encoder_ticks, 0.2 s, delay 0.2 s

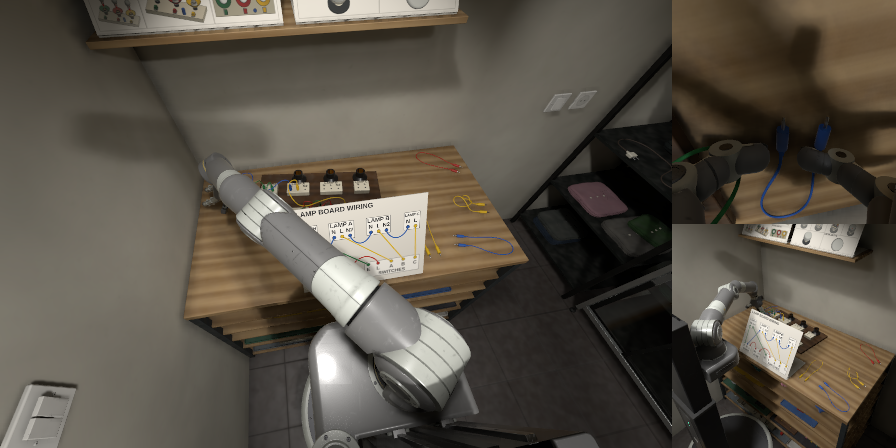R joints -39 83 -21 34 1 55 -60, 780 436 17, 32 6 -95, 22 96 14, 24, tips 0 -25 158, 30 121 160, 0 22 160, -30 125 156. Torso joints 838. Base. Head -9 55. Camera 11 145 876, 57 -9 -82, -16 -99 0
1599,2995,1813,2435,2062,2674,1371,24,0,-25,158,30,121,160,0,22,160,-30,125,156,838,0,0,2048,1942,2675

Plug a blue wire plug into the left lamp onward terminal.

1603,3019,1815,2413,2063,2667,1376,14,0,-21,156,30,121,160,0,13,157,-30,120,161,838,0,0,2048,1942,2675
